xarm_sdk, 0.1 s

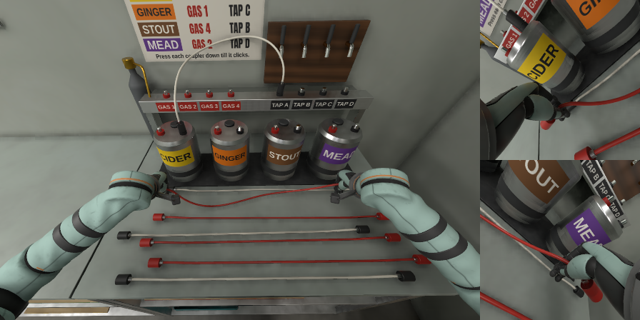R 533 -318 69, 8 -8 -99, 99 -14 9, 0, tips 11 49 101, 18 36 103, 3 38 105. L 531 219 72, 8 8 -99, -98 -15 -9, 0, tips 11 -42 104, 17 -36 103, 3 -40 105. Base. Head 0 32. Camera 215 -20 532, 70 1 -71, 0 -100 -1
right.set_servo_cartesian([533.0, -318.4, 68.7, 174.7, 3.9, 81.3])
right.set_gripper_position(0)
right.move_thumb(11.2, 48.9, 101.2)
right.move_index(17.8, 36.5, 103.2)
right.move_middle(3.2, 38.1, 105.4)
left.set_servo_cartesian([530.7, 218.7, 72.1, -174.9, 4.0, -81.1])
left.set_gripper_position(0)
left.move_thumb(10.5, -42.0, 103.6)
left.move_index(17.3, -35.5, 102.8)
left.move_middle(3.4, -39.9, 105.1)
base.move(0.0, 0.0, 0.0)
head.move(-0.1, 31.9)

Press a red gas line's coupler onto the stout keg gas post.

right.set_servo_cartesian([532.5, -323.5, 59.2, 176.3, 7.1, 83.9])
right.set_gripper_position(4)
right.move_thumb(18.2, 77.4, 81.3)
right.move_index(13.8, 14.9, 89.0)
right.move_middle(4.9, 24.7, 96.7)
left.set_servo_cartesian([529.6, 224.3, 63.3, -176.5, 7.4, -83.8])
left.move_thumb(19.0, -77.8, 79.2)
left.move_index(14.4, -15.8, 89.5)
left.move_middle(5.2, -26.9, 96.2)
